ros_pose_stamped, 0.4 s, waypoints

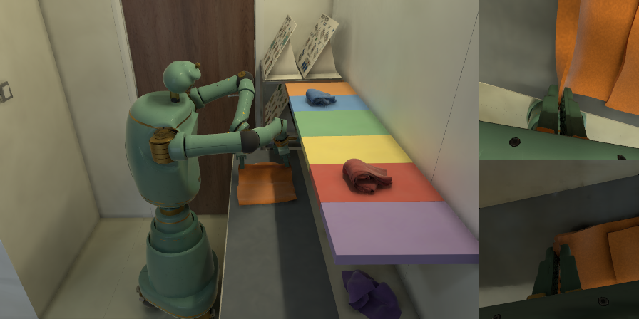R 572 55 922, 22 10 -97, 6 -99 -9, 5. L 358 42 925, 3 10 -99, 4 -99 -10, 5. Base. Camera 416 -1412 1767, -4 87 -49, 100 3 -3
right_pose: {position: {x: 0.5717, y: 0.0550, z: 0.9223}, orientation: {x: -0.992, y: -0.023, z: -0.111, w: 0.050}}
right_gripper: {position: 0.0047}
left_pose: {position: {x: 0.3584, y: 0.0418, z: 0.9246}, orientation: {x: -0.998, y: -0.019, z: -0.016, w: 0.052}}
left_gripper: {position: 0.0047}
base: {forward: 0.0000, left: 0.0000, turn_left: 0.000}

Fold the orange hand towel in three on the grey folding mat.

right_pose: {position: {x: 0.5717, y: 0.0524, z: 0.9223}, orientation: {x: -0.992, y: -0.018, z: -0.114, w: 0.053}}
right_gripper: {position: 0.0049}
left_pose: {position: {x: 0.3582, y: 0.0395, z: 0.9246}, orientation: {x: -0.998, y: -0.018, z: -0.016, w: 0.055}}
left_gripper: {position: 0.0045}
base: {forward: 0.0011, left: -0.0706, turn_left: 0.002}
